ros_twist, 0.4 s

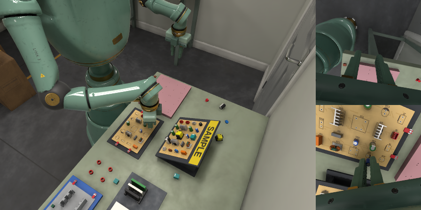R 388 -151 851, 1 0 -100, -52 85 0, 9. L 301 240 907, 0 0 -100, 100 0 0, 30. Base. Camera 650 -555 1585, -30 54 -79, 86 51 1

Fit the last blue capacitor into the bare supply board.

right_twist: {linear: {x: 0.002, y: -0.003, z: -0.033}, angular: {x: 0.00, y: 0.00, z: 0.00}}
right_gripper: {position: 0.007}
left_twist: {linear: {x: 0.000, y: 0.000, z: 0.000}, angular: {x: 0.00, y: 0.00, z: 0.00}}
left_gripper: {position: 0.030}
cmd_vel: {linear: {x: 0.000, y: 0.000}, angular: {z: 0.000}}
